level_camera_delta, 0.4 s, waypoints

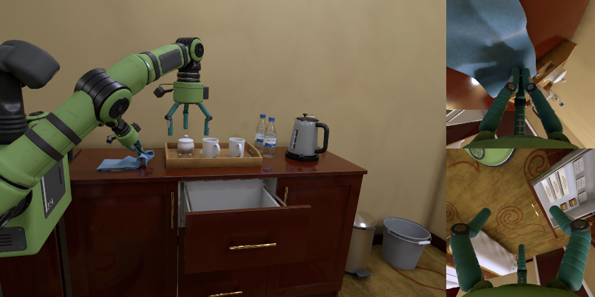R -94 177 801, 0 100 0, -22 0 98, 102. L -358 374 1244, 32 77 55, -42 -41 81, 7. Camera 659, 1 26 96, 100 -5 0

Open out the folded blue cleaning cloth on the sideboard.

R500500500 L500509500500500500534
